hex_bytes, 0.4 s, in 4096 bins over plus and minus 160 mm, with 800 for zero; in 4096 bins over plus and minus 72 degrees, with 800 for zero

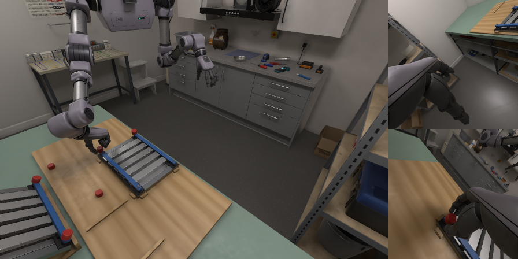R -406 564 613, 1 100 -1, 33 1 95, 31, tips 15 24 124, 23 70 125, 5 70 125, -11 40 66, -27 37 59. L 62 420 1034, 0 100 0, -56 0 83, 96, tips 15 12 123, 26 -105 124, 5 -106 125, -16 -106 122, -40 -102 103. Base. Camera 634, 1 60 80, 100 -2 0

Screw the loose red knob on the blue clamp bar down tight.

8008008007FD8007F7AC5800800800800800800800800800800800800800800800800800800800800800000800800800800800800800800800800800800800800800800800800
